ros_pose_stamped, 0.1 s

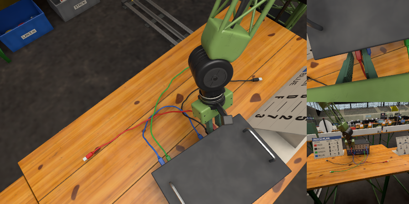R 899 293 121, 6 41 -91, 99 -15 0, 25. Base. Camera 1149 318 726, -25 -34 -91, -75 66 -4
pose: {position: {x: 0.8993, y: 0.2925, z: 0.1211}, orientation: {x: -0.740, y: -0.638, z: -0.163, w: 0.139}}
gripper: {position: 0.0246}
base: {forward: 0.0000, left: 0.0000, turn_left: 0.000}

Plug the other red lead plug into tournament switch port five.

pose: {position: {x: 0.9001, y: 0.2921, z: 0.1226}, orientation: {x: -0.740, y: -0.638, z: -0.163, w: 0.140}}
gripper: {position: 0.0249}
base: {forward: 0.0000, left: -0.0001, turn_left: 0.000}
